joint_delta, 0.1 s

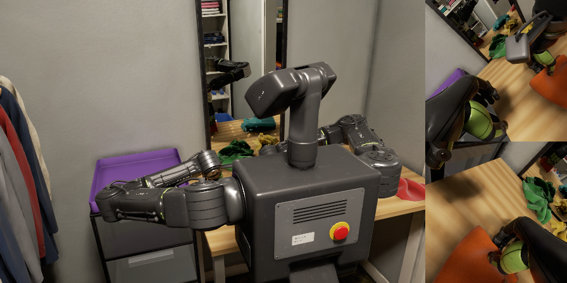R joints 90 28 -107 109 55 -66 81, 465 -47 864, -14 -2 -99, 97 19 -14, 6, tips 16 38 123, 21 59 125, 4 60 125, -13 54 122, -28 56 109. L joints 67 48 -72 135 38 -84 67, 426 111 952, 13 -4 -99, -96 25 -14, 40, tips 15 -20 124, 21 -74 125, 4 -74 125, -13 -74 122, -28 -77 109. Torso joints 403. Base. Camera -564 313 1580, 90 -18 -40, -22 -97 -6

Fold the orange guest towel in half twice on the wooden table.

R496499499495497504498494t501513495i500491497m500495498r500500500l500500500 Lt500500500i500500500m500500500r500500500l500500500 B500500500
